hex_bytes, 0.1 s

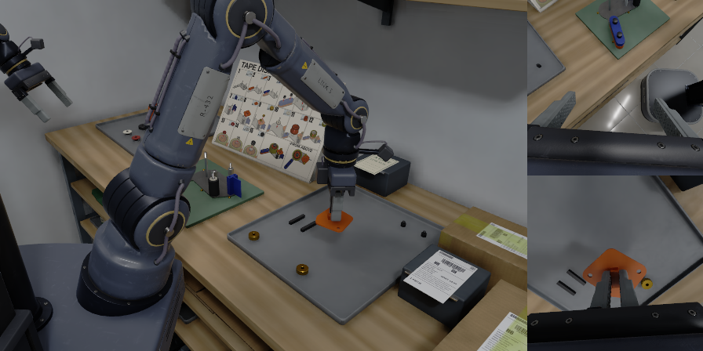R 152 498 758, 0 100 0, 0 0 -100, 11. L -548 381 1078, 57 82 -4, -7 0 -100, 110. Base. Camera 607, 0 47 88, 100 0 0

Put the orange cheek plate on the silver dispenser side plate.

77F7627E37FB803690FFF800800800800800800000800800800
